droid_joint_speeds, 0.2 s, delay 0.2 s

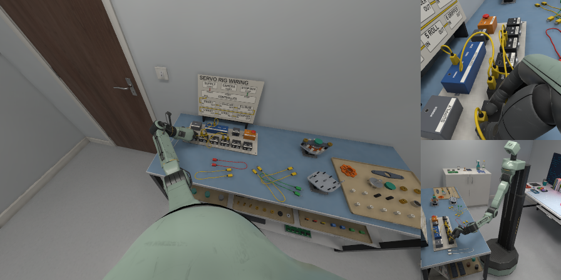R joints -19 39 60 -49 -94 144, 787 35 68, 65 -20 -74, -41 -90 -11, 5, tips 19 39 149, 21 73 150, 8 53 85, -13 49 76. Torso joints 621. Base. Head -8 50. Camera 108 -10 777, 64 -9 -76, -13 -99 0

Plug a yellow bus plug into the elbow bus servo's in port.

[-0.04, -0.23, 0.79, -0.14, -0.39, -0.84, 0.93, 0.000, 0.000, 0.000, 0.000, 0.000, 0.000, 0.000, 0.000, 0.000, 0.000, 0.000, 0.000, 0.000, 0.000, 0.000, 0.00, 0.00, 0.00]
